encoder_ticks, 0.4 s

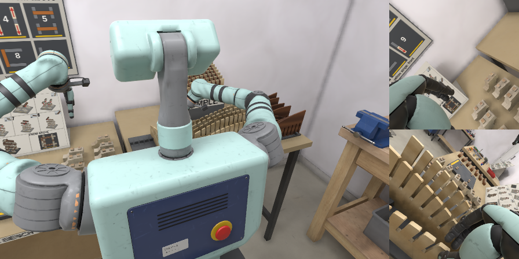R joints 78 57 -70 69 147 -78 -47, 580 -201 81, 0 4 -100, 6 100 4, 13, tips 13 26 104, 18 52 105, 3 52 105. L joints 81 65 -43 110 105 -113 94, 536 203 263, 0 0 -100, -100 0 0, 81, tips 13 10 103, 18 -89 104, 3 -89 105. Torso joints 232. Base. Camera -317 132 658, 77 -36 -52, -40 -92 4
2939,2696,1256,2829,3722,1166,1509,13,13,26,104,18,52,105,3,52,105,2974,2792,1562,3295,3238,759,3120,81,13,10,103,18,-89,104,3,-89,105,232,0,0,2048

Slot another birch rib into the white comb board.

2929,2692,1258,2828,3714,1174,1501,13,13,26,104,18,52,105,3,53,105,2974,2792,1562,3295,3238,759,3120,81,13,10,103,18,-89,104,3,-89,105,232,0,0,2048
